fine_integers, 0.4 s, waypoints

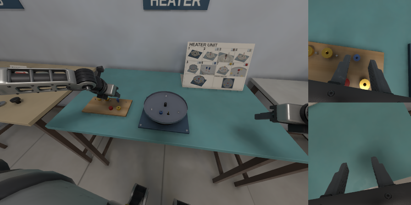R 450 -299 955, 57 4 -82, 7 -100 0, 45. L 475 361 883, 57 5 -82, 9 -100 0, 36. Base. Head 17 44. Camera 119 24 1251, 69 21 -70, 29 -96 0
45011,-29937,95533,-29756,-963,-9353,4544,47455,36072,88336,-29712,-1331,-9322,3613,0,0,0,2927,7699

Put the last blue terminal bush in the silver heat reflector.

45019,-29946,95504,-29758,-961,-9352,4576,47516,36562,88226,-29624,-1427,-9248,3913,8,-2,3,2921,7699
